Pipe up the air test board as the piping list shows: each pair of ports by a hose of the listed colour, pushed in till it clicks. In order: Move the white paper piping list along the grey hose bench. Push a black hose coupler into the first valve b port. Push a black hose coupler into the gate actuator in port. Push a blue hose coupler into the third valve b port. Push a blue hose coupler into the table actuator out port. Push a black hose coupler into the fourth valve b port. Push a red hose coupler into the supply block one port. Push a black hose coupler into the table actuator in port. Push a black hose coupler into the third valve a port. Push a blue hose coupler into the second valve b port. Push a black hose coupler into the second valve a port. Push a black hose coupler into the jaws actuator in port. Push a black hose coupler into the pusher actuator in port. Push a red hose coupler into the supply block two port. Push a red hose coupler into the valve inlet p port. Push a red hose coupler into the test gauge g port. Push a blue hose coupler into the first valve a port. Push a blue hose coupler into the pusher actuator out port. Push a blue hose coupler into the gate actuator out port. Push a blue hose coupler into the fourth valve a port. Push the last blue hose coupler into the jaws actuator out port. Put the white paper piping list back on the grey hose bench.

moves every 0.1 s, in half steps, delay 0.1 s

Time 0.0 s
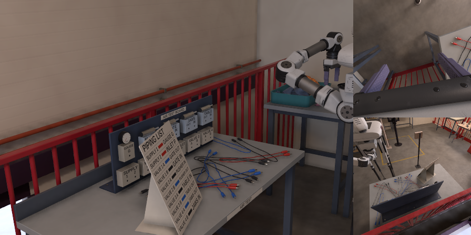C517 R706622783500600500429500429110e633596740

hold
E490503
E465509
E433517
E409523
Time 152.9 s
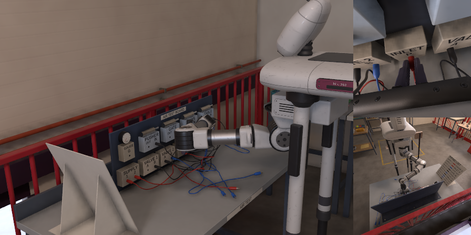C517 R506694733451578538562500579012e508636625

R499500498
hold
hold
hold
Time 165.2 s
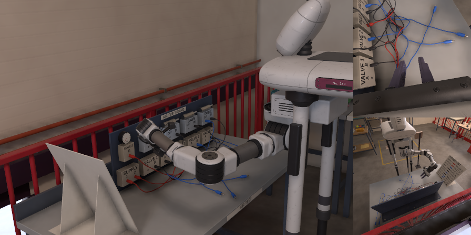C517 R498669654548575546569501427028e525637556

R554536490498572501500e469502551
R555532492498572501500e471474547
R552530494498572501500e467444555
R550530496498572501500e469442558
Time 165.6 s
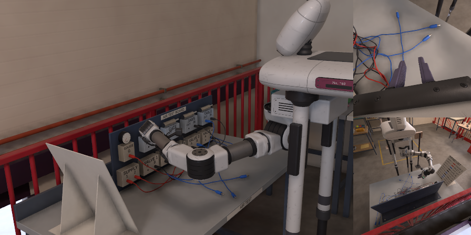C517 R510677652564575514521501402028e518636566

R549532494500572500500e473444562
R552534494500572500500e477438564
R552536494501570502500e480456567
R553536499501568502500e482464568
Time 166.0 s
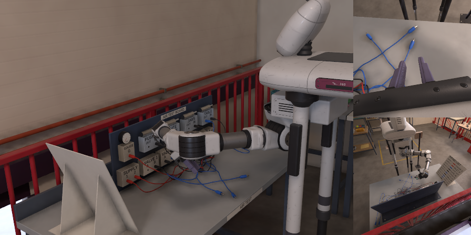C517 R521684651562576478467500406028e512623579

R552538502501564502500e485476568
R547534504501548502500
R541528506501530502500
R527518504501514502500
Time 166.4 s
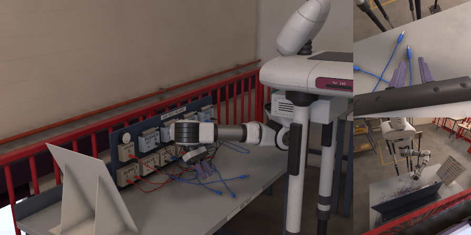C517 R532692651545576454428500430028e509619592

hold
R500500500500500500500
hold
R500502500
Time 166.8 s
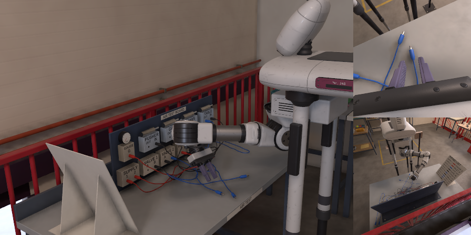C517 R535694652542577451424500435028e508620595

R511518488500496500500
R523540474500494500500
R526548472500494500500
R523546477500496500500
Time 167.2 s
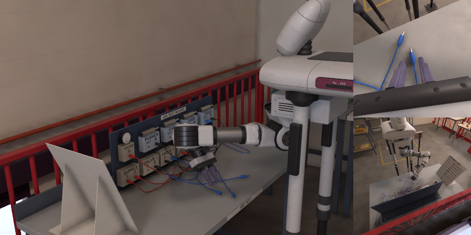C517 R539700648543577452426500433028e508622592

R516536485500496500500
R510526490500498500472
R503514495
R502504499
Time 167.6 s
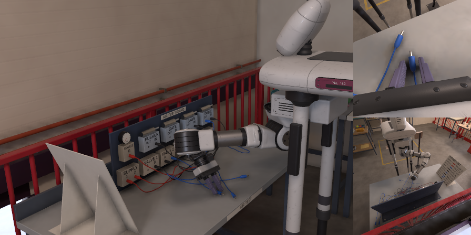C517 R542706645544577453427500432028e509627589

hold
hold
hold
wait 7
R498478501500494500500e516602456
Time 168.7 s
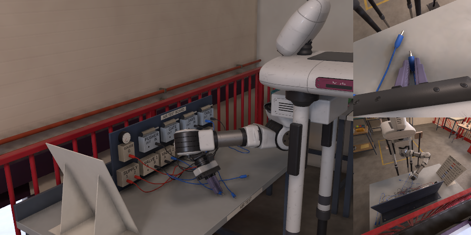C517 R542706645544577453427500432012e509627589

R497456502500484500500e519596444
R485446504500462500500
R478444510497442500500
R468452515499430498500
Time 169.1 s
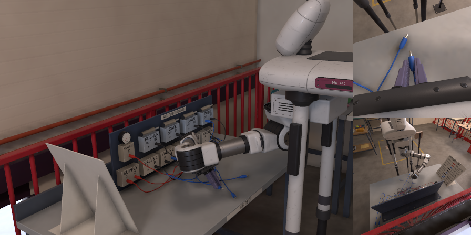C517 R540699646550577460438500422012e512638580

R461462516502428499500
R457470517502428499500
R455474521500428500500
R453480522500426500500
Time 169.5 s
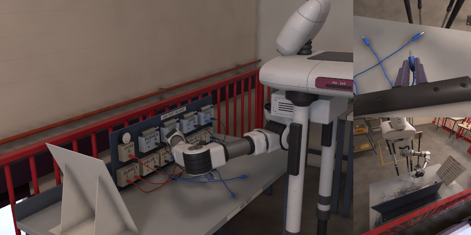C517 R532690649564577491486500401012e517636567

R452482520500426500500
R451484519500426500500
R449486520501426502500e535488451
R449486520501426502500
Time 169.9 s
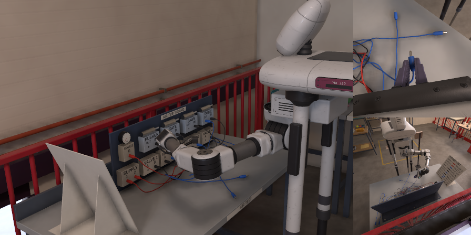C517 R522686654559577526541499409012e524635556

R448488518500428500500
R445488518500428500500
R445492518501426502500
R444494519501426502500
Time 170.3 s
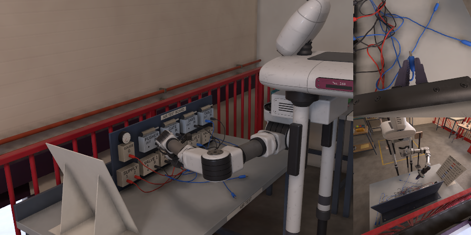C517 R510683658537577553583499444012e531632547

R444498519501426502500
R442506521498426501500
R443512522498428501500
R452514520501438502500
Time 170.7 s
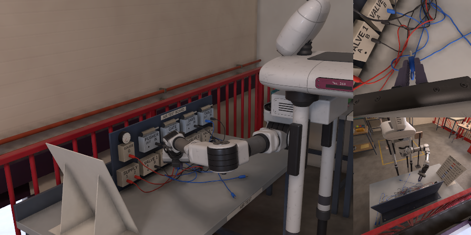C517 R498683662502577564600500497012e535621544

R463516517501448502500e481422546
R470518517498450501500e477480532
R465524520498444501500e468564518
R455528523500436500500e461604518
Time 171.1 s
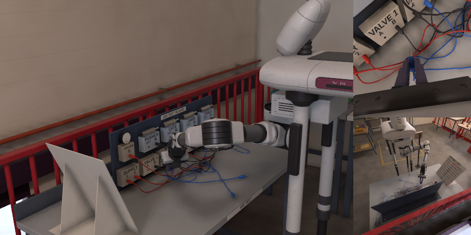C517 R489686666476577559592500538012e531608552

R447528527501436502500
R447528530501442502500
R455522531500462500500
R464516526
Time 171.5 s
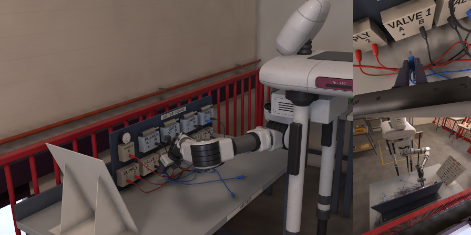C517 R478692672452576543567499575012e522627560

R478508517498498501500
hold
hold
hold
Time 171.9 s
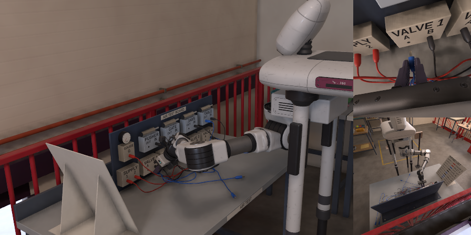C517 R473694676449577540562500579012e518630565

R489502506
R480502513
R478502517
R481502515e488494517
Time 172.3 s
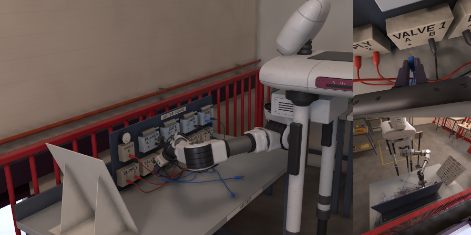C517 R471695677450577540562500579012e517631567

R481500515
R478500517
R474500518
R471504521
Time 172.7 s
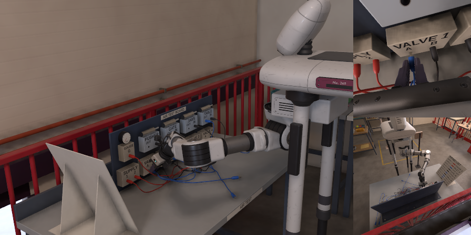C517 R467694680450577540562500578012e515630571

R477504516
hold
hold
R490502503
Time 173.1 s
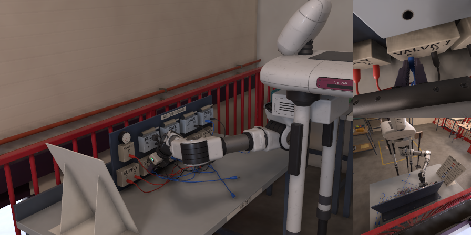C517 R466695682451578539562500579012e514630573

R496500498502500503516
R498500497
R499500498
hold
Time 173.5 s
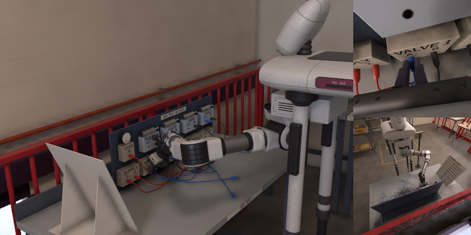C517 R466695682450577540562500578012e514630572

hold
hold
hold
hold
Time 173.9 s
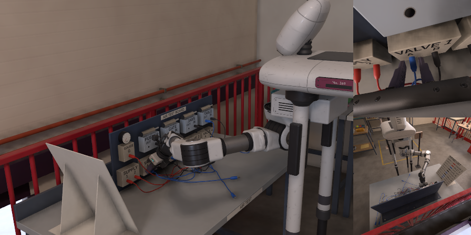C517 R466695682450577540562500579028e515630572

R515486490500506500500
R534472478500514500500
R557470469501532502500e532458441
R575478466500550500500e543450429
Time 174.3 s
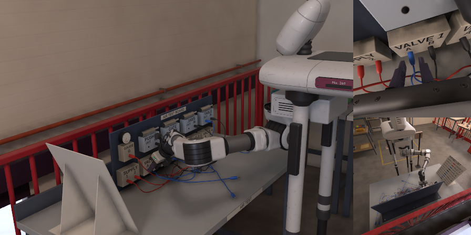C517 R471691679453577544568500573028e517628568

R584482464500560500500e548440436
R587486464499564498500e547440447
R585488465499564498500e543456455
R582490468500564500500e541496452
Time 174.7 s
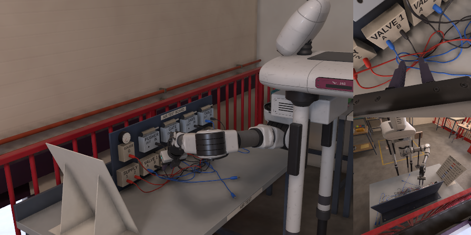C517 R489687671476577559593501537028e526616555

R579492468502566499500
R580494469500570497500
R584496474502572499500
R588500479502570499500
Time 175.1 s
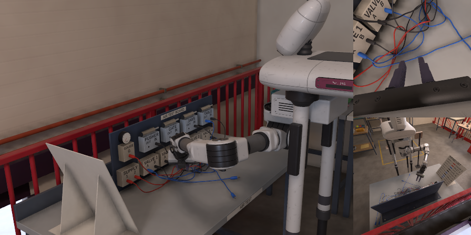C517 R506685664507577564599501489028e534621545

R589508490499570498500
R588514501499570498500
R584520515499570498500
R578522524499570498500
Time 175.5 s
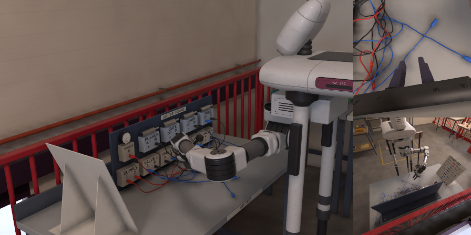C517 R525687662537577552581501441028e533631546

R574522535499568498500
R574522541499566498500
R575518543500562500500
R574514541500556500500
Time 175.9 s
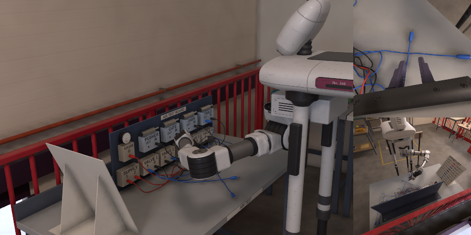C517 R541692670558577527542500409028e520637562

R563510537500540500500
R547506529500524500500
R527502517500510500500
hold
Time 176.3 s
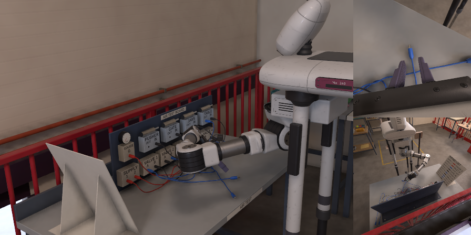C517 R553694677563577510516500401028e512639581

R501500502
hold
R501502502
R517520505
R533540509500498500500
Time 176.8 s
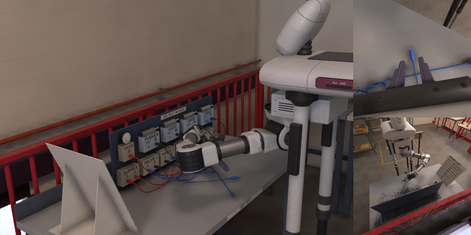C517 R554694678563577511517500401028e511639582

R536548510
R529544508500498500500
R521534504
R512524503500500500472
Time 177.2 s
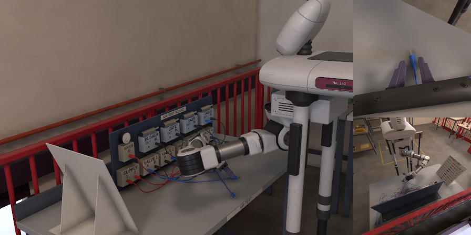C517 R561704680563577511518500402028e511644585

R506512501
hold
R500500500
hold
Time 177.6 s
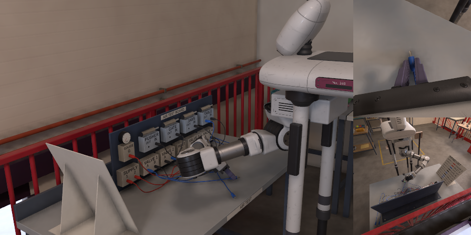C517 R563706680563577511518500402012e511646586

hold
hold
hold
R494476499500494500500
R485450497500486500500
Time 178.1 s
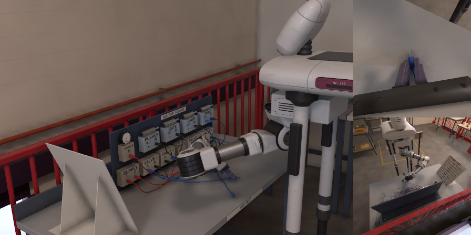C517 R562706680563576511518500402012e511646586

R465434497501468502500
R448430498500448500500
R433436497502436499500
R427446495502434499500
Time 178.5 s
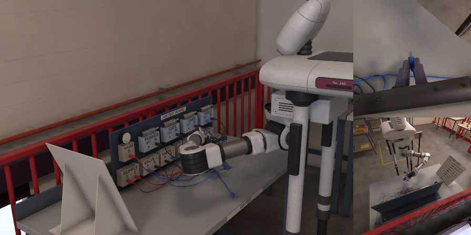C517 R554692680557577529546500411012e514638575

R423456493500432500500
R420462492500430500500
R418466494500430500500
R417470492500430500500
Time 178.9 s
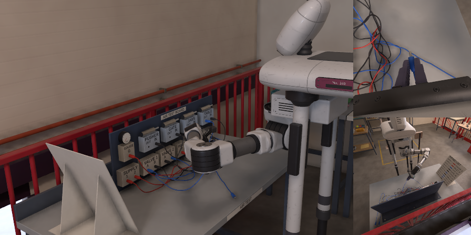C517 R536682678535577554584500446012e522629558

R417474492500430500500
R417476492501428502500
R417478492501428502500
R416480491500430500500
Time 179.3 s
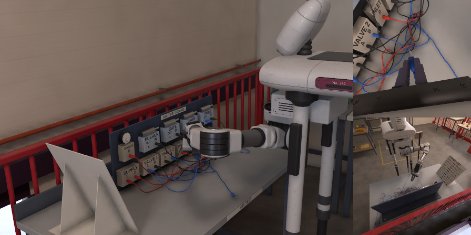C517 R518677676502577564600500497012e529614551

R414478492500430500500e500472510
R410478493500430500500e488508510
R405476494500430500500
R402478496500432500500
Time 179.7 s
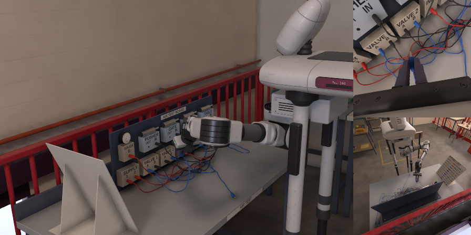C517 R499672674470577557588500547012e530605554

R405478507501440502500
R412480514500450500500
R432488521500470500500
R456496522
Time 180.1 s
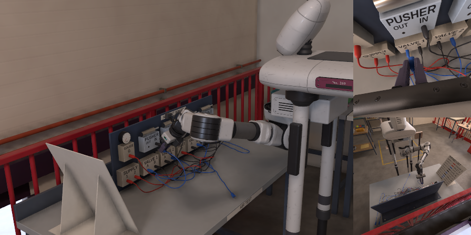C517 R480667676450577541563499578012e523605563

R477500513e491498517
hold
hold
hold
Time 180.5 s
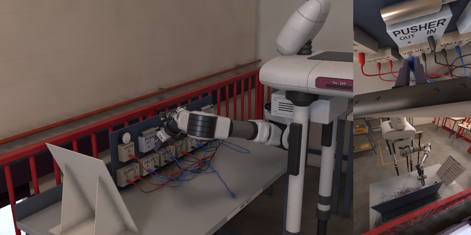C517 R475667679449576540562500579012e521605568

hold
R492500509
R482498517
R481500518
R481500515
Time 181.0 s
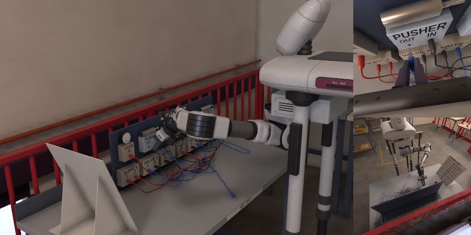C517 R474667680449577540562500579012e519605570

R481500518
R478500517
R475500520
R472500522
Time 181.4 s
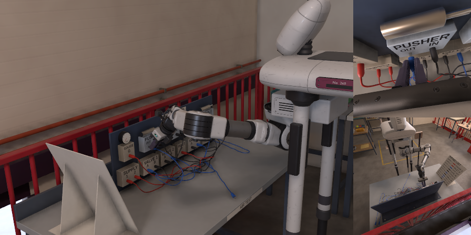C517 R470667684450577540562500579012e517606573

R478502517
hold
R483502514
hold
hold
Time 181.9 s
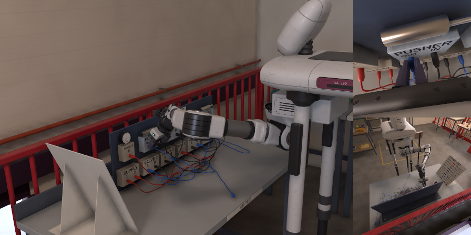C517 R468667685451578538561500579012e516606576

R491500507
R498500501504500505516
R498500501
R498500501
hold
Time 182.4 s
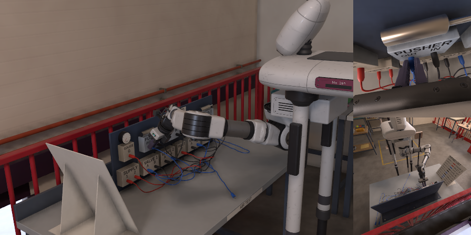C517 R468667685450577539561500579012e517606575

hold
hold
hold
hold
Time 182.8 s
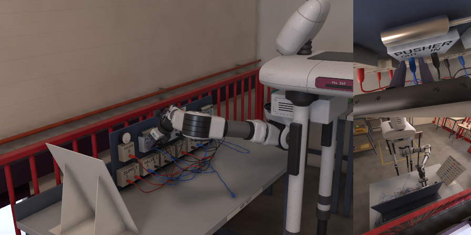C517 R468667685449577540561500579028e517607575

hold
R511482491500508500500
R526464482500520500500
R540458473500540500500
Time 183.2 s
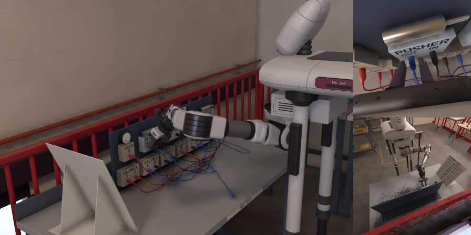C517 R470664684451576542565500576028e517606573

R550466470499558498500
R558478467499568498500
R561490467500572500500
R562500468502572499500
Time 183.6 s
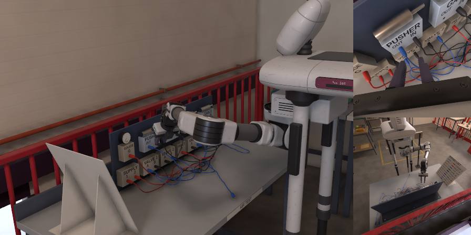C517 R481658677473577558591500542028e525606559

R563506470502572499500
R561510474500574500500
R560514475500574500500
R561520477500574497500
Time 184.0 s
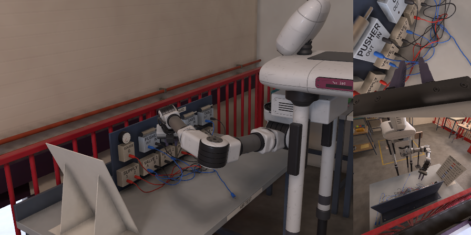C517 R494659671506577564599501490028e528622551

R559522478500574497500
R558524479499574498500
R556526481499574498500
R556528481499576498500
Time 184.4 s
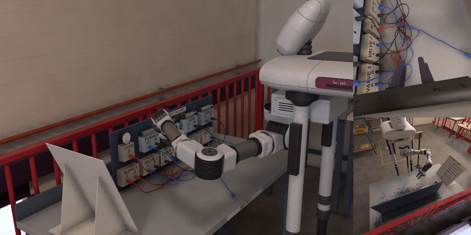C517 R507664666539577551580501440028e525633555

R553528480500576500500
R552528479498574501500
R552528479497572500500
R548528480497572500500e473502552
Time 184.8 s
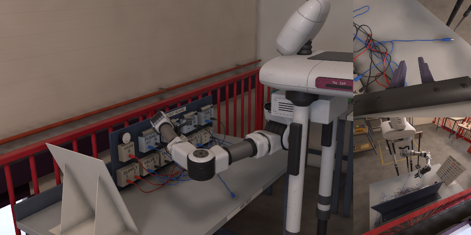C517 R518669661560577523536501407028e519638564

R545528479500574500500e473468550
R545528479500574500500e475438546
R542528479500572500500e477422554
R541528480500572500500e481420559
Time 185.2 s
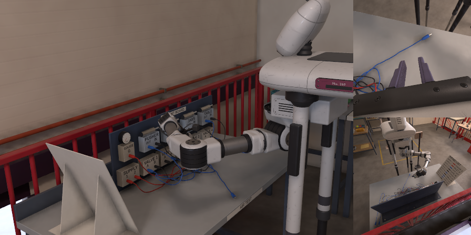C517 R528676657563577488481500402028e514632575

R541528480500572500500e484426564
R543528481498572501500e488436568
R542526482498570501500e491454572
R543528483500570500500e491478566
